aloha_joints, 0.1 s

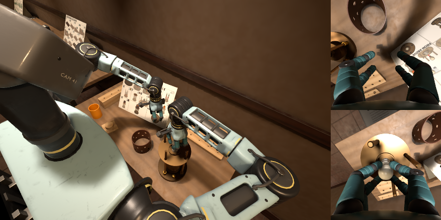R joints 83 33 -88 117 -97 91 -163, 375 -60 264, 0 0 -100, 38 92 0, 14, tips 19 -14 132, 19 15 131, -19 17 131, -19 -16 131. L joints 100 36 -121 98 -86 65 117, 479 157 195, 1 2 -100, 54 84 2, 45, tips 19 31 131, 19 -30 131, -19 -31 131, -19 31 131. Torso joints 787. Base. Camera 61 -250 857, 54 43 -72, 65 -76 2
[1.752, 0.620, -2.104, 1.712, -1.500, 1.138, 2.043, 0.41, 0.019, 0.031, 0.131, 0.019, -0.030, 0.131, -0.019, -0.031, 0.131, -0.019, 0.031, 0.131, 1.441, 0.572, -1.539, 2.045, -1.686, 1.585, -2.848, 0.12, 0.019, -0.014, 0.132, 0.019, 0.015, 0.131, -0.019, 0.017, 0.131, -0.019, -0.016, 0.131, 0.787, 0.000, 0.000, 0.000]

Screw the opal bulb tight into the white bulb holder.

[1.752, 0.619, -2.104, 1.710, -1.499, 1.138, 2.042, 0.41, 0.019, 0.030, 0.131, 0.019, -0.030, 0.131, -0.019, -0.030, 0.131, -0.019, 0.031, 0.131, 1.447, 0.571, -1.543, 2.042, -1.681, 1.581, -2.534, 0.09, 0.019, -0.014, 0.131, 0.019, 0.012, 0.131, -0.019, 0.013, 0.131, -0.019, -0.011, 0.131, 0.787, 0.000, 0.000, 0.001]
